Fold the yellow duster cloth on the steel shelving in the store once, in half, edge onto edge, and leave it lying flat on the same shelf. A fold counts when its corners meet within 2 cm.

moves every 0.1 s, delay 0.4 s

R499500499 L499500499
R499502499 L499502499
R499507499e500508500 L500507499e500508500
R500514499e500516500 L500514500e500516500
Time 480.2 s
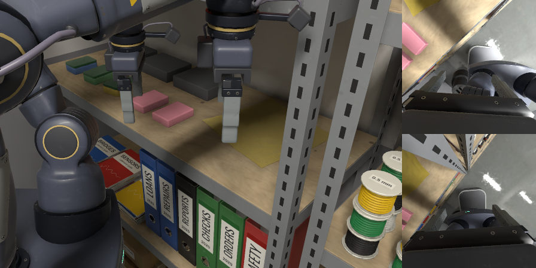C532 R510574371500600500501500400110e454527318 L466597422500600500500500400110e388539435

R500521499e500521500 L499521500e500521500
R500525499e500520499 L499525500e500521500
R499524499e500521499 L499524499e500521500
R499522499e500521500 L499522499e500521500
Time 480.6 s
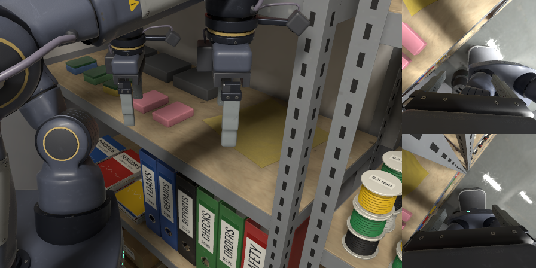C532 R510577371500600500501500400110e454531318 L466601422500600500500500400110e388542435

R499521500e500521500 L499521499e500521500
R499520500e500520500 L500520499e500520500
R499518499e500520500 L500518499e500520500
R499519499e500521500 L499519499e500521500
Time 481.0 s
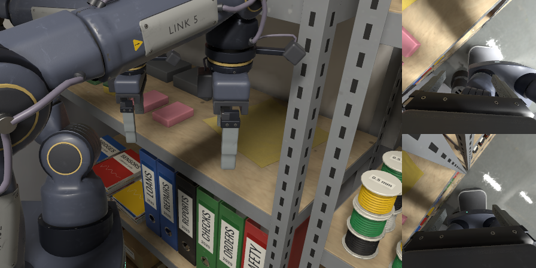C532 R510588371500600500500500400110e454539318 L465611422500600500500500400110e388551435

R500520499e500521500 L499519500e500521500
R500521499e500521500 L499521500e500521500
R499517500e500521501 L500517499e500521500
R499511500e500518501 L499511499e500518500
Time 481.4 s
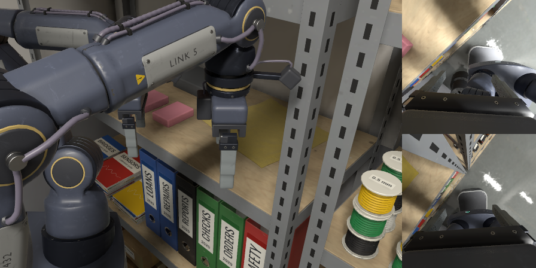C532 R510595371500600500500500400110e454546318 L466618422500600500500500400110e388558435

hold
hold
hold
hold
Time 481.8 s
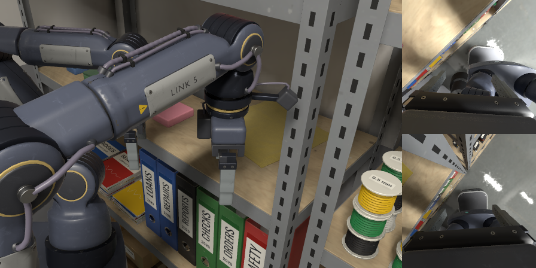C532 R510604371500600500500500400110e454557318 L465627422500600500500500400110e388569435

hold
L511498505501498497495
L523496510502496494486
L535493515503493491500
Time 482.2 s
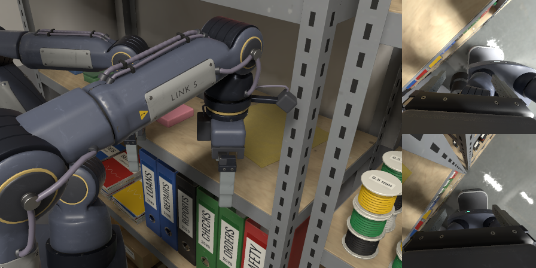C532 R510604371500600500501500400110e454557318 L465627422500600500500500400110e388569435

L544491520504492488477
L549490522504491487500
L549491523504491487489
L550491524505490486500
R499500501500500499495 L551492526505490485493
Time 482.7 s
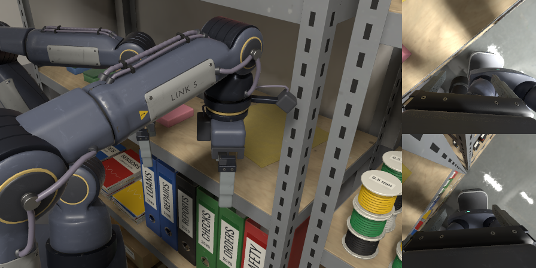C532 R510604371500600500500500400110e454557318 L474625426507600503506502400102e392567435

R501503510501498497500 L549494526504491487500
R504506522502496493486 L547496527503493489495
R506510535503493489500 L547498528503494490500
R507512544504491487488 L546500528503494491494
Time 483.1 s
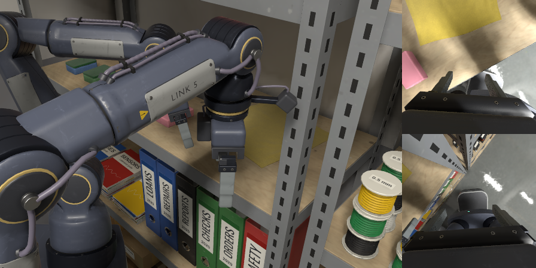C532 R510604371500600500501500400110e454557318 L495622436525596510520505402077e403562435

R508513548505491486500 L546501529503494491500
R508512550505491485491 L546503531503494491495
R508512550505491485500 L544503530503495491500
R508512551505490485491 L545503531503495492494
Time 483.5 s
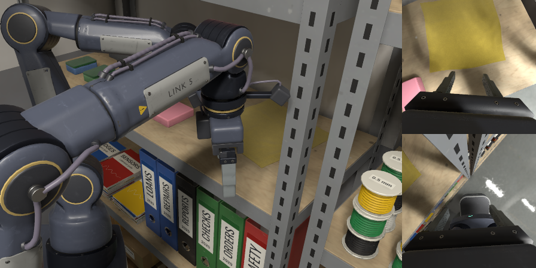C532 R512606380509600503506502400096e454557322 L516620448538591518532505405065e416559438

R508512550506490485500 L544503530503495492500
R507511550506490484490 L545503530503494491495
R507511549505491485500 L544502530503494491500
R507511551505491485491 L545503530503495492495
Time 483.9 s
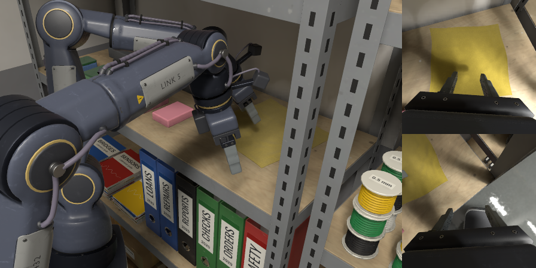C532 R516612401529595511520505402076e454559331 L536621461547585525540505409054e431559442

R508511551505491484500 L542503529503495492500
R508510550505490484491 L538502526502495493500
R507510548505490485500 L529500518502496494500
R506509544505492487497 L519500512502498496500
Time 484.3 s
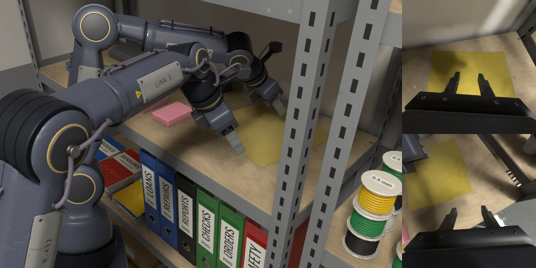C532 R521618425547585524536506407051e453564345 L557623475554577533549502413038e451564448

R504506534504494489500 L509499505501499497500
R503503523503495492500
R501501511
hold
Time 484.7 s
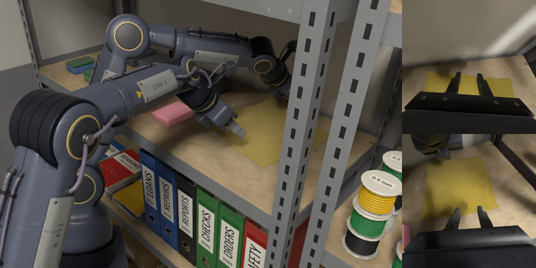C532 R524622444559573535548502412039e453568354 L571625485558572538554501416038e461568450

hold
hold
hold
hold
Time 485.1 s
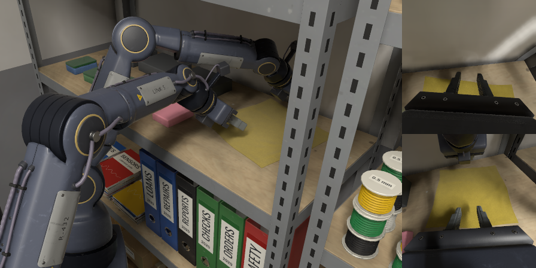C532 R525625455564565541555500416036e452573362 L574625486559571539555500416038e463569450

R499498498 L498497498
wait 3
R497506496 L498506496
R496512493501500499500 L497512494
R496515493 L497515493
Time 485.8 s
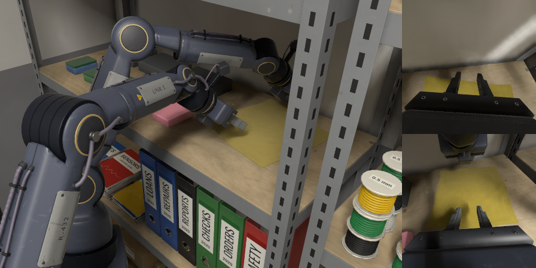C532 R525624455564565542555500416036e452573361 L573624486559571539555500416038e462569450

R496513494 L498513494
R497513496 L498513495
R498510498 L499509497
L499505499
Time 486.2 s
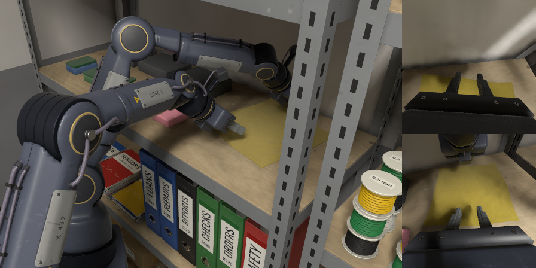C532 R525628453564564542555500416036e451572361 L573628485559571539555500416038e463569449

L499501499
R499499499
hold
hold
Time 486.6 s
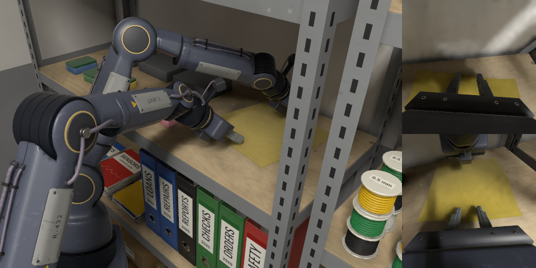C532 R524633452564564542555500416036e449572362 L573633483559571539555500416038e464569449

R499500499 L499500499
R499502499 L499501499
R499503499 L499502499
R499503499 L499502499
R499502499 L499502499
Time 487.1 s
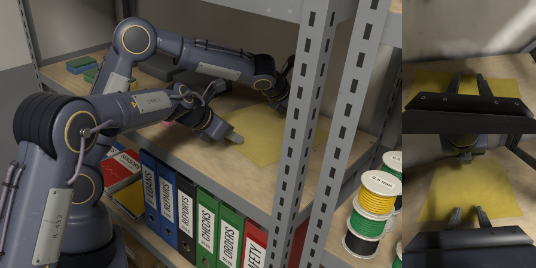C532 R524633452564564542555500416036e449572362 L573633483559571539555500416038e464569449

R499503499 L499502499500500500497
L499503499500500501496
L499503499500500501508
hold
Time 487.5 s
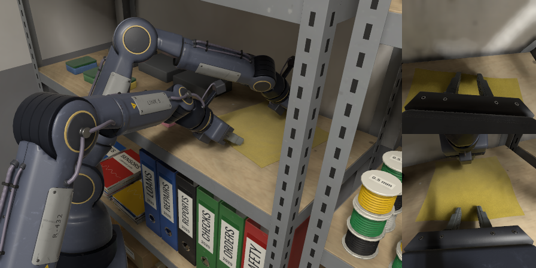C532 R524634452565564542555500416036e449573362 L573634483559571539555500416038e464569449

hold
hold
hold
hold
hold
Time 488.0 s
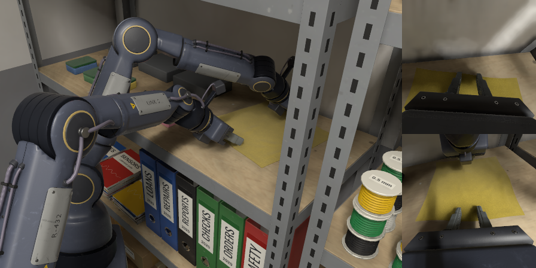C532 R524634452565563542555500416036e448573363 L573634483560570539555500416034e464569449

R499504499499499501492 L498503499500500501493
R499504498
R498504498499500501490 L498503499500500501490
R497504498 L497503498
R497504497500500500490
L497503499500500501490
R498504497499500501492 L497503499500500501490
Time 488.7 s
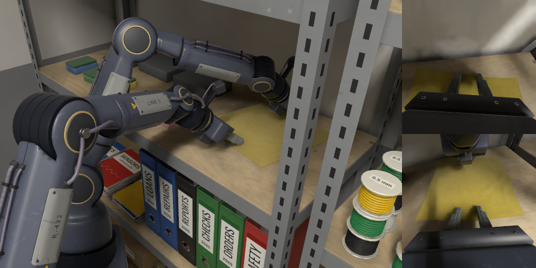C532 R524634452564563543555500417035e449572362 L573634483560570539555500416035e464569449

L497503499499500501495
R497504498499500501496 L497502499499500501492
R497503497 L497503499
R497504497499500501495 L498503499500499501495
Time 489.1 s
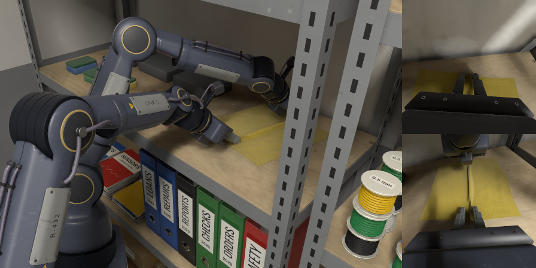C532 R523634452565563543555501417018e448572362 L572634483560570539554500416016e463569449

R497504497 L498503499
R496504497 L497503499
hold
hold
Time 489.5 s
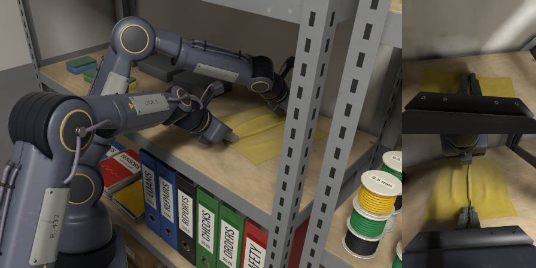C532 R523634451564563543555501417005e448572362 L572634483560570539554500416006e463569449

R497504498 L498503499
hold
hold
hold
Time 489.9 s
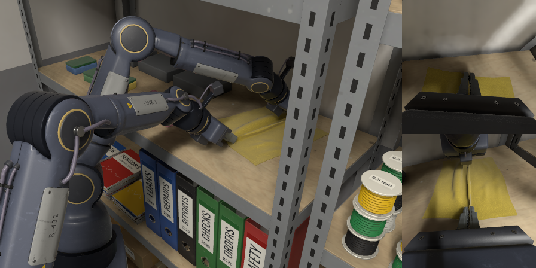C532 R522634451564563543555501417002e447571361 L571634482559570539555500416003e463568448

R504495491496499499500 L503495495498499498500
R510486484494498497500 L508486489496498496500
R516476478493497496500 L512475484495496494500
R518470474492496495500 L514469481494495492500
R520467472491496494500 L516467480493495492500
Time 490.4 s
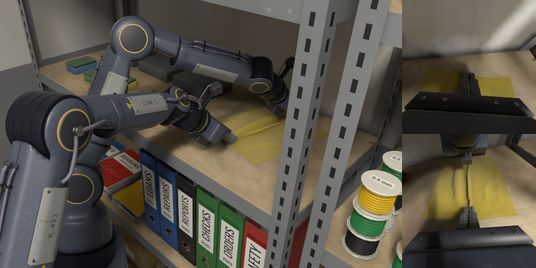C532 R522634451564563543555501417002e447571361 L571634482559570539555500416003e463568448

R521469473491496494500 L516468481493495492500
R523469474491496494500 L517468482493495491500
R523468475492495494500 L517468483494495491500
R523468475492495493500 L518468483494495491500
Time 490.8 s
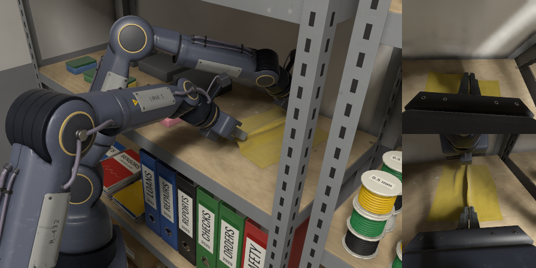C532 R529626443566564539559489420002e451568354 L576626476563568537559490420003e463568447

R522471477493496493500 L517471485495495492500
R518476482494497495500 L514476488496496493500
R513482487496498496500 L509482491497497495500
R505492493498499498500 L504490495
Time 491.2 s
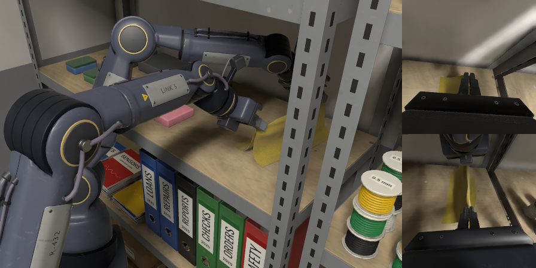C532 R538613432569563536562474426002e455564346 L583613469568564535562474426003e465567444

R500497497
L499499499500500499500
hold
hold
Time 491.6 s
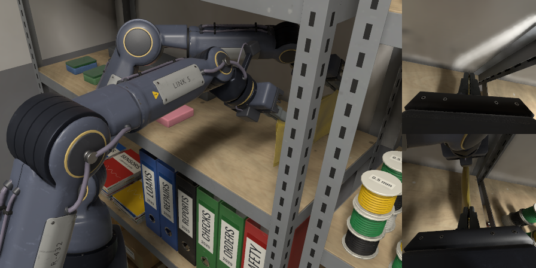C532 R547603424572560534563463432002e458563341 L589603464572560535564464432003e468568441

hold
hold
hold
hold
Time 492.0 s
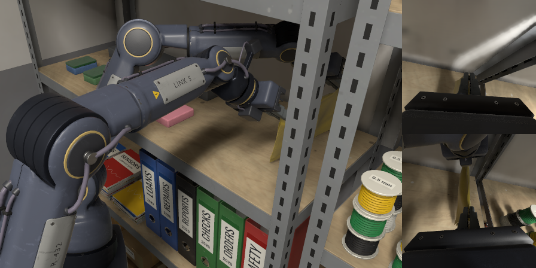C532 R547602424572560534563462432002e458563340 L589602463572560535563463432003e468568441

hold
hold
hold
hold
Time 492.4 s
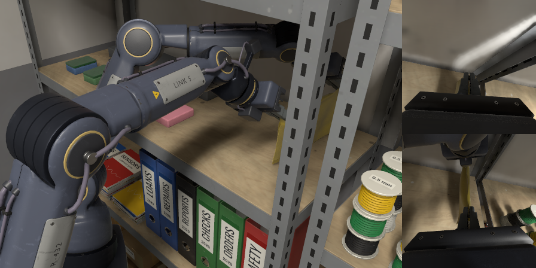C532 R547602424572560534563462432002e458563340 L589602463572560535563463432003e468568441

hold
hold
hold
hold
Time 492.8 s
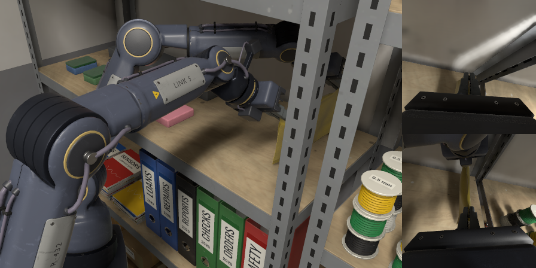C532 R547602424572560534563462432002e458563340 L589602463572560535563463432003e468568441

hold
hold
hold
hold
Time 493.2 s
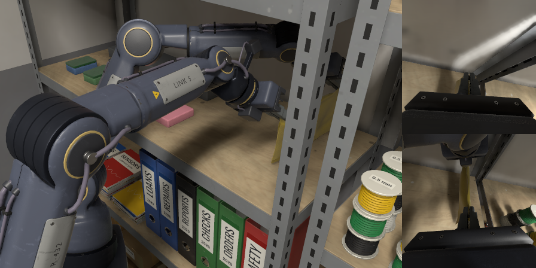C532 R547602424572560534563462432002e458563340 L589602463572560535563463432003e468568441

hold
hold
hold
R486510513 L487511513
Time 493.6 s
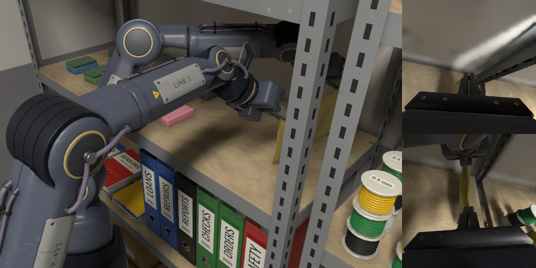C532 R547602424572560534563462432002e458563340 L589602463572560535563463432003e468568441

R473522527 L474522527
R464525536500499499500 L464525537
R463522536 L463522537
R465524533 L466525534
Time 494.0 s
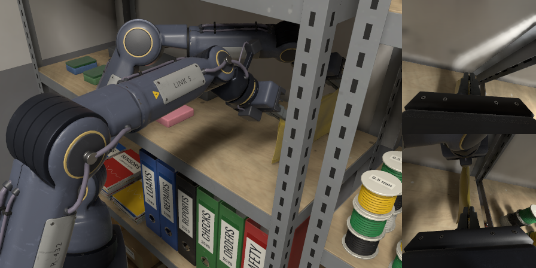C532 R547603424572560534563462432002e458563340 L589602463572560535563463432003e468568441

R467530531 L468530531
R472535527 L473534527498500502500
R475536524 L476536524496501504500
R481529517 L481529518496502504500
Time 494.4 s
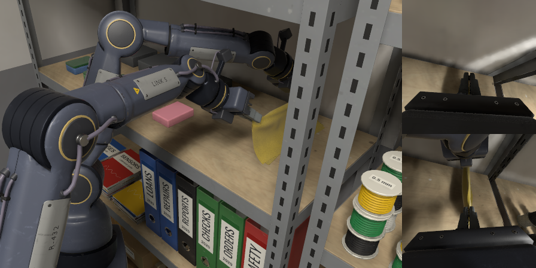C532 R532613440572560535564462433002e452566350 L575613479573559535563462432003e457565446

R484521513 L485521514497502503500
R490510507 L491510507
hold
L500499499500500500500
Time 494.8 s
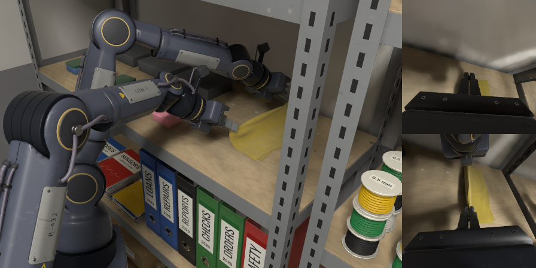C532 R522628451572560535564462433002e446571362 L564628490570563532564463433003e452565449

hold
hold
R498499500500500500510 L498499500500500500510
R497499500500500500522 L498499501500500500521
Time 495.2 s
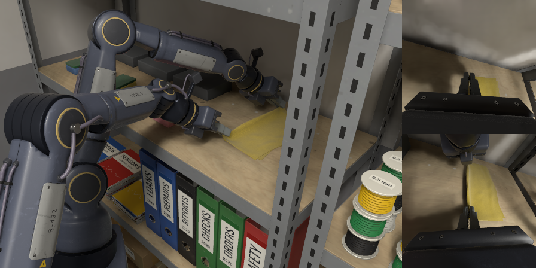C532 R519632454572560535564462433002e444574366 L561632493570565529564462433003e451566452

R496499501 L497499502
R496499502500500500522 L496499502500500500525
R495499504 L494498503
R494498504 L494497504500500500527
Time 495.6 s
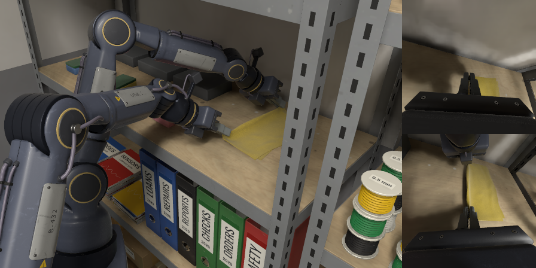C532 R519632454572560535564462433002e444574366 L561632494570566529564462433003e451566452

R493496504 L494495504
R494492503500500500506 L494492503500500500529
R494486497 L493484497
R494481490501500500509 L489476490501500500514
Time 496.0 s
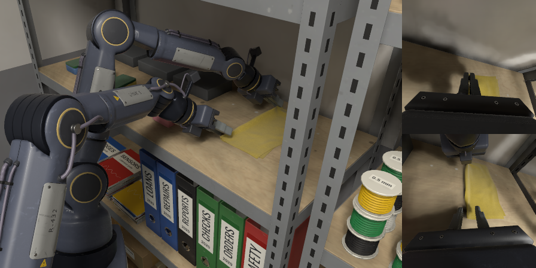C532 R517632456572560535564462433028e443575366 L560632495569566529564463433003e450566453

R491476481502500501500 L482472480503500502500
R488474475503501503515 L475473473506500505518
R484478467506501506500 L469478465509500509500
R481485460509500509516 L465484462512500512520
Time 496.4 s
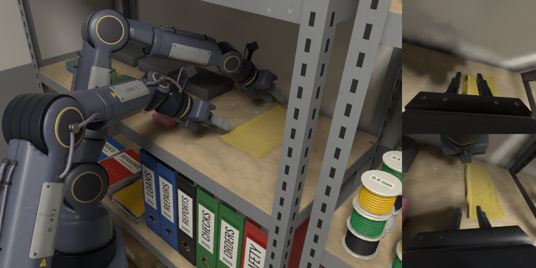C532 R515628456572560535564462433041e443574366 L557627496569566529564463433043e447565452

R480488457511500510500 L464487462513500513500
R480488457511500511513 L466488465512500512509
R482490461510500510500 L474491474509500509500
R484492465509500509505 L483494482506500506500
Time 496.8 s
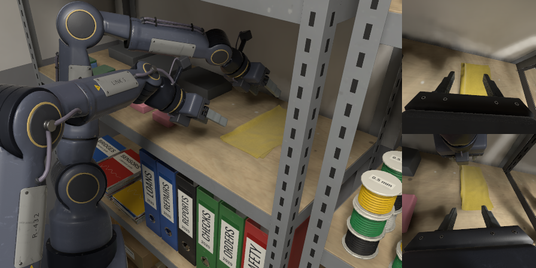C532 R509619445569562539565471430065e440566354 L546618484563569536566476429074e436560445

R488494474506500507500 L491497491503499504500
R492495483504500504500 L497498496
R495497491502500502500
hold
